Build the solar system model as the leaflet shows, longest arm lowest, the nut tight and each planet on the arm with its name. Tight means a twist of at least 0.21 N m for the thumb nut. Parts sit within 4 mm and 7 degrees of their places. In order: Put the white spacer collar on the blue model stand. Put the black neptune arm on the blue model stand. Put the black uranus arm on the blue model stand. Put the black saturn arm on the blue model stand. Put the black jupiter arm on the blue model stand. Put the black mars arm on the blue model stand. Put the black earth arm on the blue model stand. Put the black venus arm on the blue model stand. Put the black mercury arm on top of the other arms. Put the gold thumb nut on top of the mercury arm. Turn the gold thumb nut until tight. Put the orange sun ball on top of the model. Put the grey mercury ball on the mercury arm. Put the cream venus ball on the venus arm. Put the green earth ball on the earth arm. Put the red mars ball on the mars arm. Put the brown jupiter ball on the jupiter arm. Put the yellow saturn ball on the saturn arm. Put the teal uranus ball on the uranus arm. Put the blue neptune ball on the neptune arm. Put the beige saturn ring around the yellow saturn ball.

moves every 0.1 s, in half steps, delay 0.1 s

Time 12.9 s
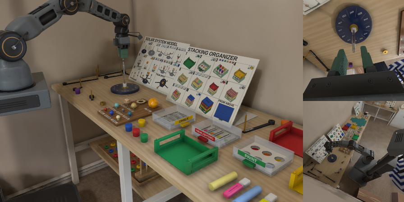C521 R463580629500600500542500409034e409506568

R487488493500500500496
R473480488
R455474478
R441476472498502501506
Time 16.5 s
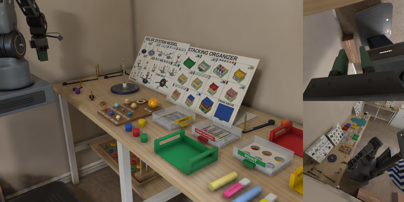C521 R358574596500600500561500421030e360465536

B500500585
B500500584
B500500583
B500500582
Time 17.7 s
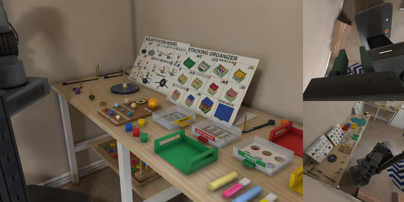C521 R309574587501600500594499467030e343465538

hold
R503500501 B503500497
B509500485
B517500472
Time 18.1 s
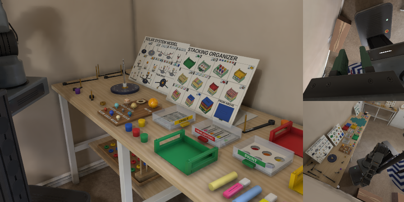C521 R309574588501600500595500467030e343465539

B525499459
B532498448
R503500503 B538498440
B543497434
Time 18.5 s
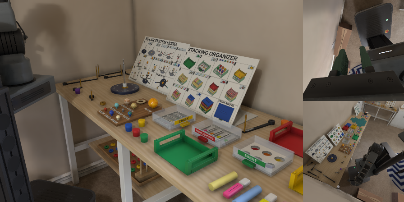C521 R324574605501600500589500454030e351465552

B547497428
B550496423
B552496420
B552496419
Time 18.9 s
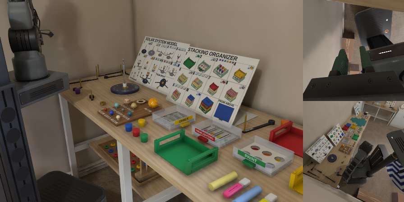C521 R353574628501600500577499436030e366465570

B551496422
B550496424
B546497429
B541497438
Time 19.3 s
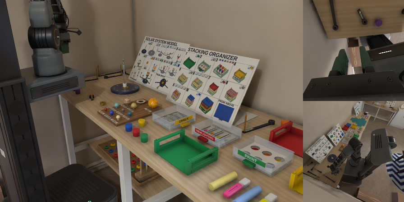C521 R385574644500600500561500421030e386465584

B535498447
B529498457
B521499469
R497498499 B513499480
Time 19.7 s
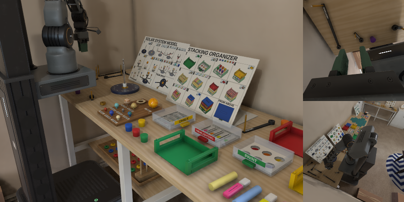C521 R407574651500600500549500413030e399465591

B506499491
R496500499
hold
hold
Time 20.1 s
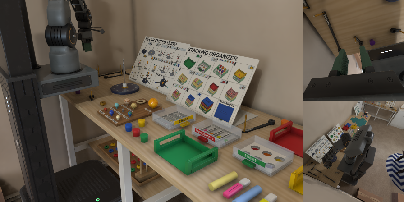C521 R408574651500600500548500413030e400465591

hold
R495506506 B500500500
R491514511
R487526519
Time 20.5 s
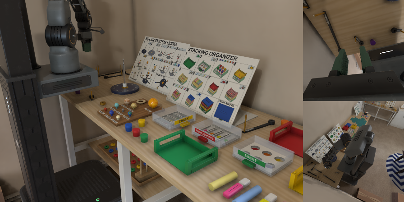C521 R407576652500600500548499413030e400465593

R483534526
R477540533
R471546541
R468554544
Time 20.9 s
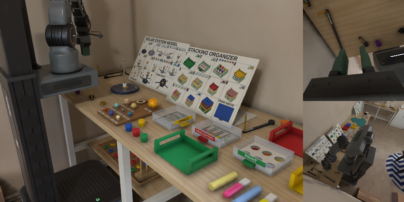C521 R402584659501600500548499413030e399469605

R464560547
R463564547
R463566547
R468568544
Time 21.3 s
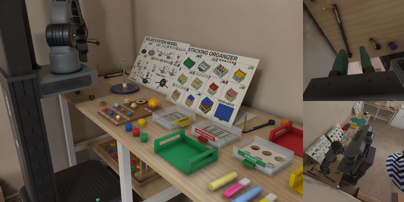C521 R395597668501600499548499412030e396477620

R473570540503498501500
R482568529
R491564518
R498560507
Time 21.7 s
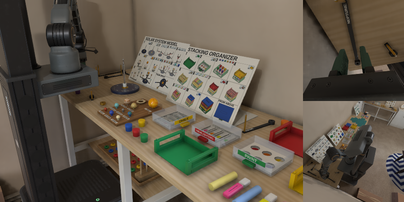C521 R391611675500600500549500413030e394488632

R501552502
R502540499
R502528499
R500514500
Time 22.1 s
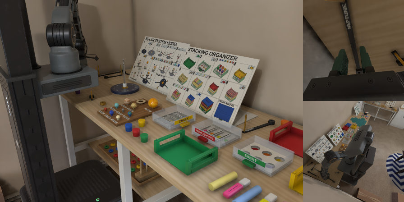C521 R391620675500600500549500413030e393494638

hold
hold
hold
R500508500
R500516500
